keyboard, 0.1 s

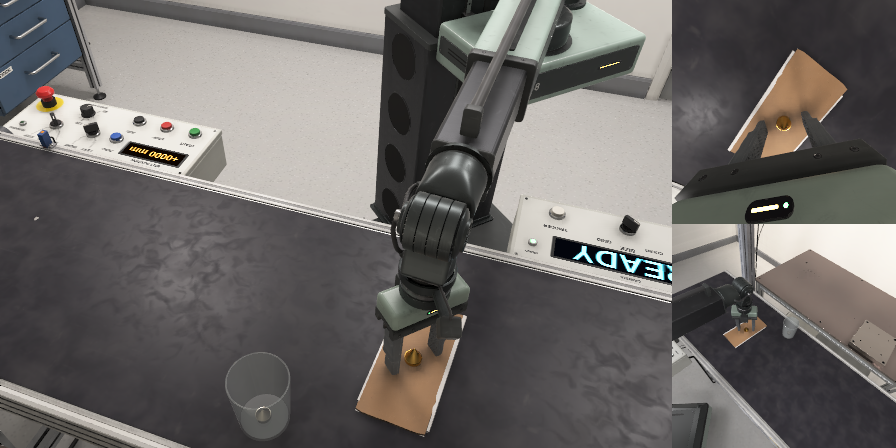R 106 724 463, 0 100 0, -90 0 -43, 60. Camera 1545, 0 71 71, 100 1 0

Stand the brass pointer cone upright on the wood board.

> r8
